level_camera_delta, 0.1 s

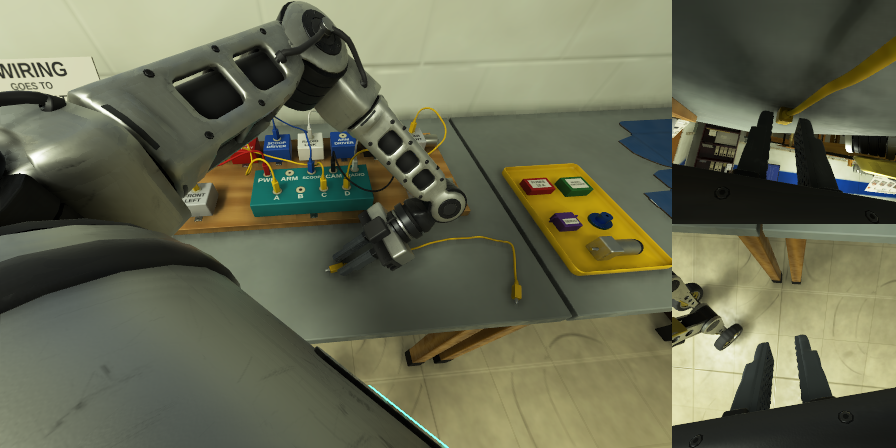R 509 248 -38, -11 95 28, 93 0 37, 21. L 13 428 227, -78 57 -26, 32 0 -95, 21. Base. Head 35 53. Camera 449, 0 80 60, 100 0 0

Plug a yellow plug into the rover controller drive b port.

R500500500 L497505500 B500500500 E500500
